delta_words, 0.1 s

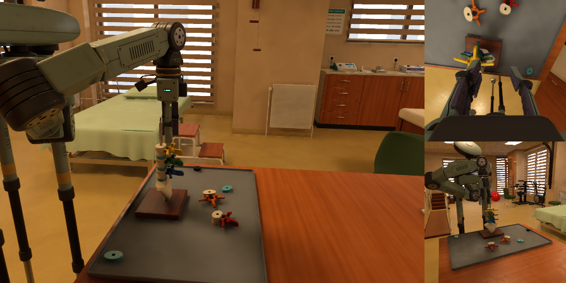R -110 236 780, 0 100 0, 6 0 -100, 52. Base. Camera 501, 1 32 95, 100 -2 0

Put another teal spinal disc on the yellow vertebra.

R left 14 down 6 near 35 cw 1 close 1 B500500500
